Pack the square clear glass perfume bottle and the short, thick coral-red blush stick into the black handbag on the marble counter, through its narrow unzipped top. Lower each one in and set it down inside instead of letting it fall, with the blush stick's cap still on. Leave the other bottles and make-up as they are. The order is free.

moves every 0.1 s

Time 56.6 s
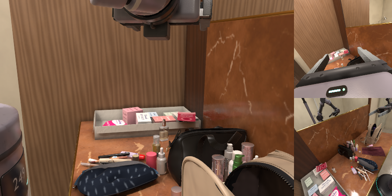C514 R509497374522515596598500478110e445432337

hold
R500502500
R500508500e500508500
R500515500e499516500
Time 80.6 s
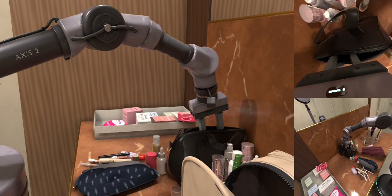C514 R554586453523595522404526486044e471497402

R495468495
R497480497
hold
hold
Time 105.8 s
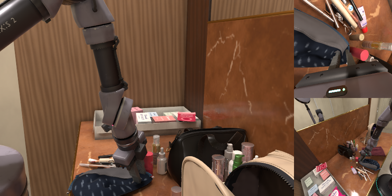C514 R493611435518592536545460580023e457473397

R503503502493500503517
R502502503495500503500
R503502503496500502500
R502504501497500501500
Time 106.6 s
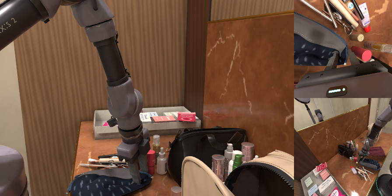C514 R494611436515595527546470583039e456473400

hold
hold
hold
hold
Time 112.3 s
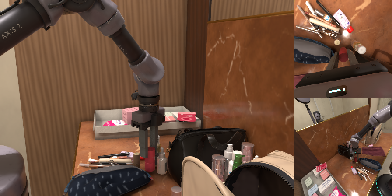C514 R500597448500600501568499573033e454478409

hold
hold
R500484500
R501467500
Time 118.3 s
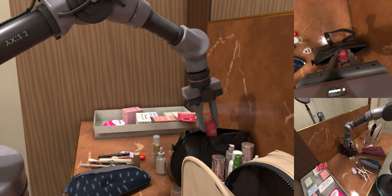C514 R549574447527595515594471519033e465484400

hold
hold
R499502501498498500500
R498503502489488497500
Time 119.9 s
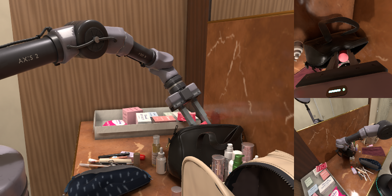C514 R547578453552577463584461537033e458505424

R499502501
hold
hold
hold
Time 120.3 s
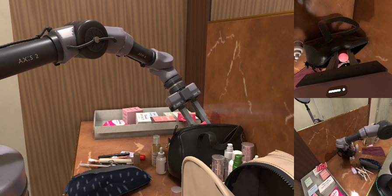C514 R547578454552577463584461537033e458505424

hold
hold
hold
hold
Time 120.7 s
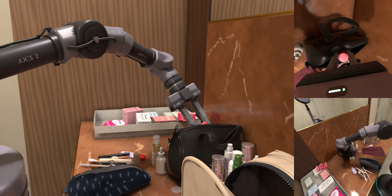C514 R547578454552577463584461537033e458505424

hold
hold
hold
hold
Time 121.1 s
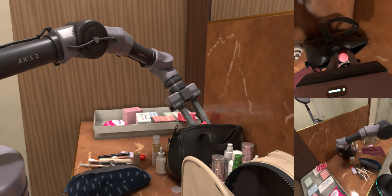C514 R547578454552577463584461537033e458505424

hold
hold
hold
hold
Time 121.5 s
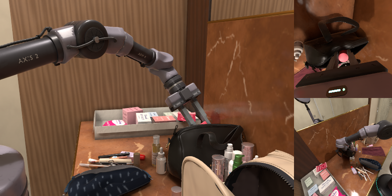C514 R547578454552577463584461537033e458505424

hold
hold
R501503496502489510500
R502504491506479518500
R502504489516482519500
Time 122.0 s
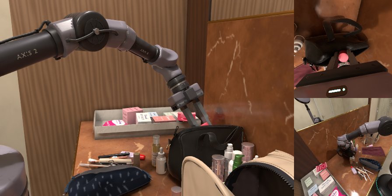C514 R547579451547584473582470549033e459498418

R502505492524490518500
R502505494530501515500
R502504496532512512500
R502504500523519510500
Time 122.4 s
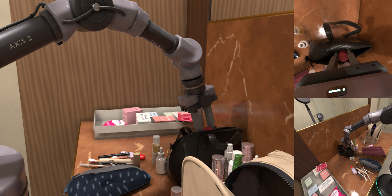C514 R548581448528595511588470537033e465487403

R502506503511520509500
R502505504504513505500
R501503501
R500501500501501500500
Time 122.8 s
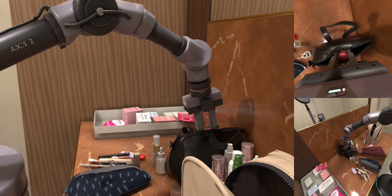C514 R549582449523596516595475516033e468490402

hold
hold
hold
hold
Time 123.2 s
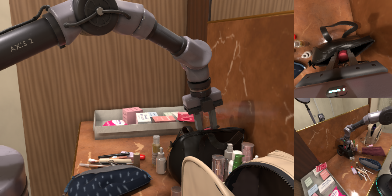C514 R549582449523596516595475516033e468490402

hold
hold
hold
hold
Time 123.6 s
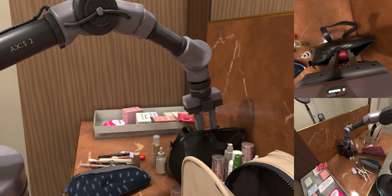C514 R549582449523596516595475516033e468490402

hold
hold
hold
hold
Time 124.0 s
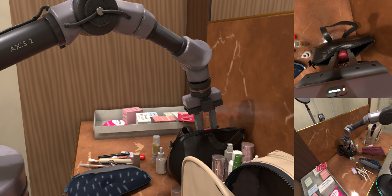C514 R549582449523596516595475516033e468490402

hold
hold
hold
R498496500505498503500
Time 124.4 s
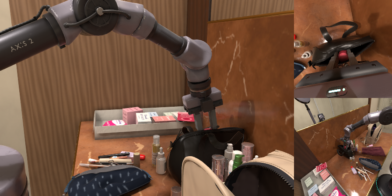C514 R549582449523596516595475516033e468490402

R497490499510496506500
R498488498513493508500
R498489497514491509500
R499491496512486506500
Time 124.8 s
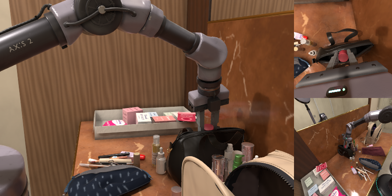C514 R548578448510594534596482521033e471490395

R500493496509483501500
R500497498505488500500
hold
hold
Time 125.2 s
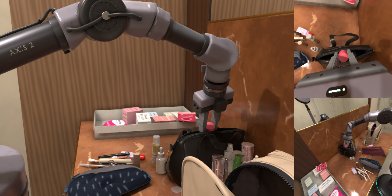C514 R548576447503591542591481536033e474493391

hold
hold
hold
R499500500509503504500
R499501501519506508500
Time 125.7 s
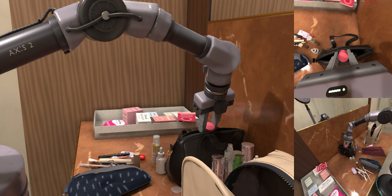C514 R547576447500586550593482531033e474493390

R500503501524507510500
R500503501523507510500
R500501501515504507500
hold
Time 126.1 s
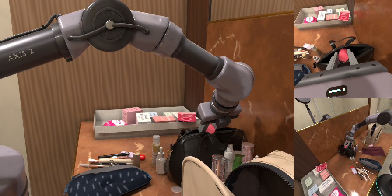C514 R547577448496571571597486519033e478498383

hold
R499501500501501500500
hold
R500500501
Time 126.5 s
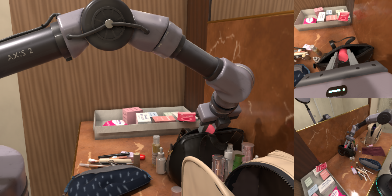C514 R547577447497570571597486518033e478497382

R500500501
hold
hold
hold
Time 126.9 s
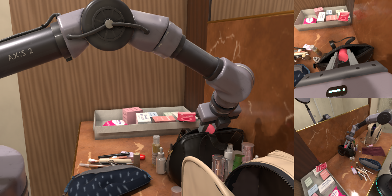C514 R547577448497570571597486518033e478497382

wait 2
R500501501500499500500
R500505502500498499500
R500509502500498498500
R499512502498499498500
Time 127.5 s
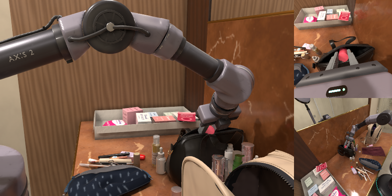C514 R547578448496570571597485520033e479499383

R499514503493501499500
R500515507484504500500
R500515510475506499500
R500516507469506496500
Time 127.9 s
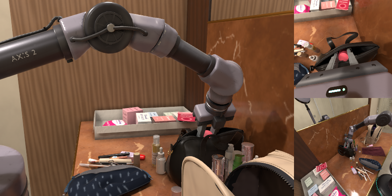C514 R547584451500585553598489519033e477499390

R500514502469505494500
R502508499481503495500
R501503499493501498500
hold
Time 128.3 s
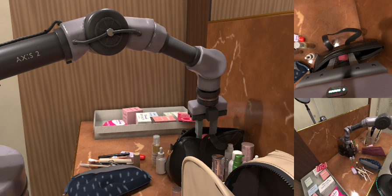C514 R547588451507596527598488518033e474501399

hold
R501501500
hold
hold
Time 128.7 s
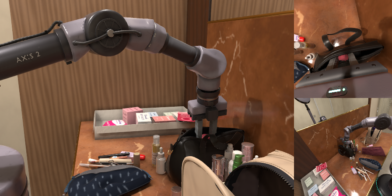C514 R547588451506596527598489518033e474501400

hold
hold
hold
hold
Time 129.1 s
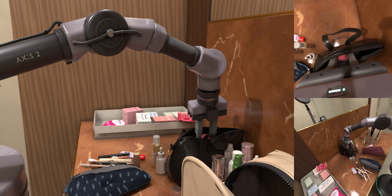C514 R547588451506596527598489518033e474501400

hold
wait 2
R500501498488499495500
R501501496476499490500
R502501497471499484500
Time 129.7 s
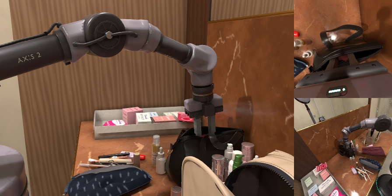C514 R548588450516599505596484522033e471502405

R504501496471499480500
R503500496471498480500
R503500497472497481500
R503500497473495481500
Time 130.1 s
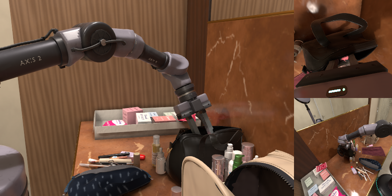C514 R549588448543585468588469536033e464506418

R502501497476494482500
R501502499485496488500
hold
hold
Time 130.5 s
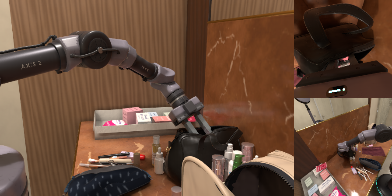C514 R550588447555572457582465546033e460511424

R499501501499500499500
hold
hold
hold
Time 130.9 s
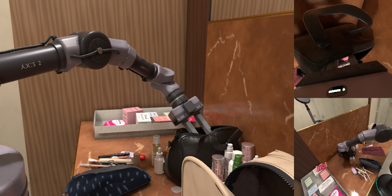C514 R550587447555571457581465546033e459511424

hold
hold
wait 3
R500497503498499498500
R500491506496498496500
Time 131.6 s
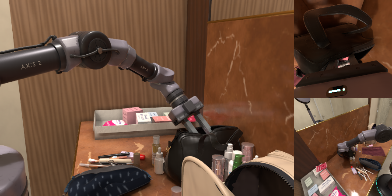C514 R550587448556570456581465547033e459511424

R500489507495497495500
R501490506494497495500
R501494504
hold
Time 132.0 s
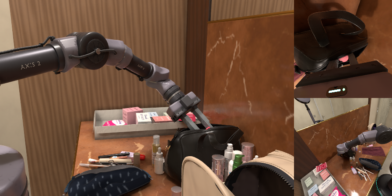C514 R550582450561564454577464552033e457512426

R500501501499500499500
hold
hold
hold
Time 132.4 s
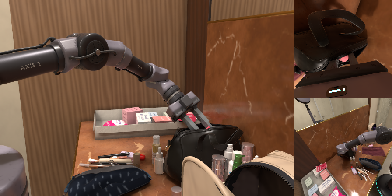C514 R550582450562564454577463553033e457513426

hold
hold
hold
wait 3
R500505499511503506500
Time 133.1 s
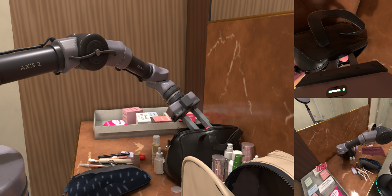C514 R550582450562564454577463553033e457513426

R499509499520505513500
R498510498522502520500
R498509500520496524500
R498506501514484524500
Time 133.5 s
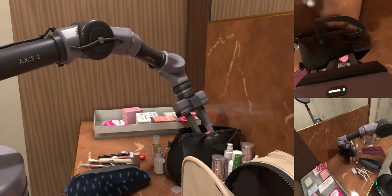C514 R549586450540588475587472542033e463504418

R498504501507473520500
R498503500499466514500
R499502500494463509500
R499502500492463506500
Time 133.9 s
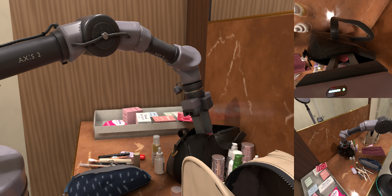C514 R549587450528596490567488573033e467502412

R499502499491467505500
R499501499494480503500
hold
hold
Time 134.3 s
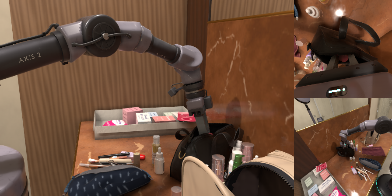C514 R548587449526596491534500594033e467503411

hold
hold
hold
hold
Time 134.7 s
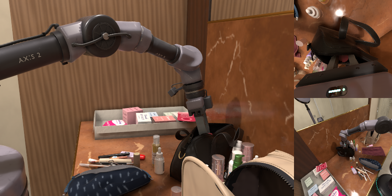C514 R548587449526596491535500594033e467503411

hold
hold
hold
R500501500502507500500
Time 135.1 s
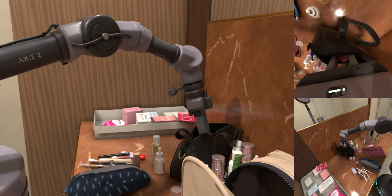C514 R548587449526596491535500594033e467503411

R501501501504515499500
R501501501505519498500
R501501501506522498500
R501501501506524498500
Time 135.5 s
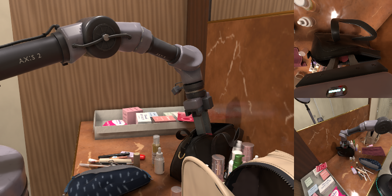C514 R548587450525596491559492580033e468503411

R501501500506524498500
R500501500506524497500
R501501500506524497500
R501502501506523498500
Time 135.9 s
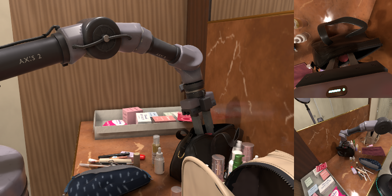C514 R549587450526596491584483552033e468504412

R501502500506522498500
R501500500505520498500
R501500500504517498500
R501501500502510499500
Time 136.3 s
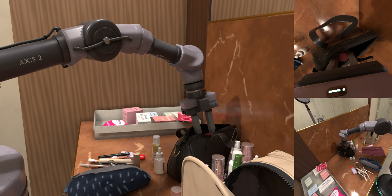C514 R549587450525596491595477523033e468505412

R500501500
R500501500500501500500
hold
R500501500
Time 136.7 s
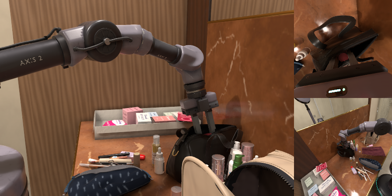C514 R549587450525596490595477520033e468505412

hold
hold
hold
hold
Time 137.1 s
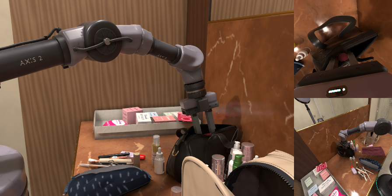C514 R549587450525596490595477520033e468505412

hold
R501501499502507498500
R502501499504513497500
R502500499505515497500
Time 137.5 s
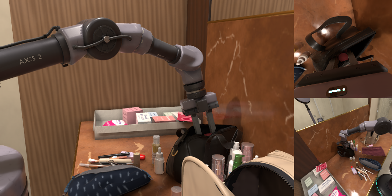C514 R550587450527596491596474507033e468504412

R502500498505517498500
R501501498504517498500
R501501498504515499500
R501501499502509499500
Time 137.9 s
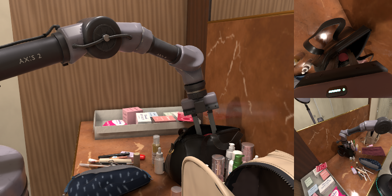C514 R550587449527596491594472483033e468503411

hold
R500501500500500500500
hold
hold
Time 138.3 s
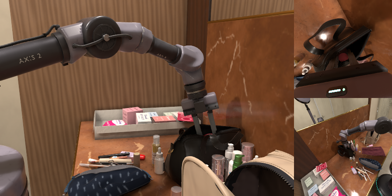C514 R550587449527596491594472483033e468503411

hold
hold
hold
hold
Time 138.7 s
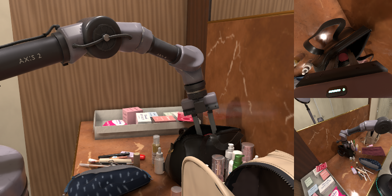C514 R550587449527596491594472483033e468503411

hold
hold
hold
hold
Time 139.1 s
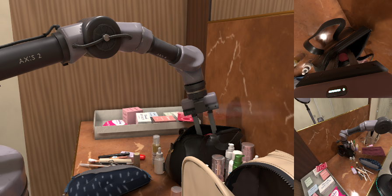C514 R550587449527596491594472483033e468503411

hold
hold
hold
hold
hold
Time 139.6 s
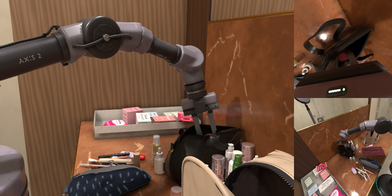C514 R550587449527596491594472483033e468503411

hold
R505500501501502498500
R509498502502504496500
R510497502503505495500
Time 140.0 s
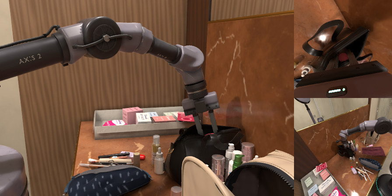C514 R551587449529595492593470480033e468504411

R509496502504507495500
R509495502504508495500
R508496501504507495500
R505498501
